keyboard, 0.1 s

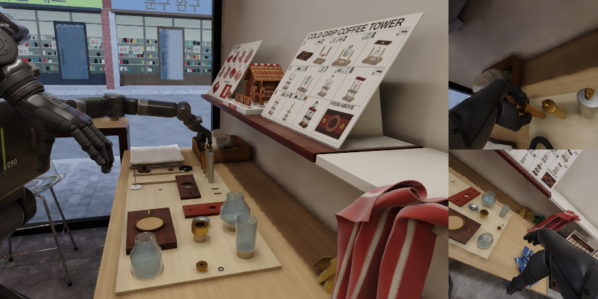R -277 186 533, 0 100 0, 99 0 16, 96, tips 15 -12 123, 21 106 124, 4 106 125, -13 107 122, -28 104 102. L -94 404 1431, 0 100 0, -77 0 -63, 18, tips 15 -28 124, 24 -61 126, 6 -62 125, -10 -40 65, -21 -39 58. Base. Camera 1281, 1 27 96, 100 -2 0

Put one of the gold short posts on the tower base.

L> r13 x15 thumb 0 -1 -1 index 0 2 -1 middle 0 1 -1 ring 0 0 -2 little 0 0 -1
